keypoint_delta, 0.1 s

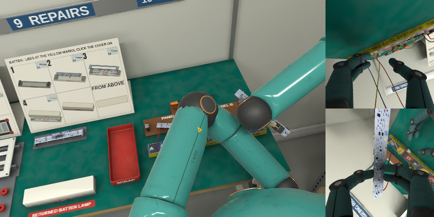R 199 676 549, 24 72 65, -61 63 -48, 16, tips 0 -19 129, 12 14 131, -12 14 131. L 177 841 520, -22 49 84, -91 -42 0, 41, tips 0 29 145, 12 -28 146, -12 -29 147. Base. Camera 910, -8 76 64, 99 10 0

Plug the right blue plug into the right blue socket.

R500500500491509493509490507t500504498i500498499m500495497 L500500500496499500504502500t500499500i500500500m500500500 B500500500
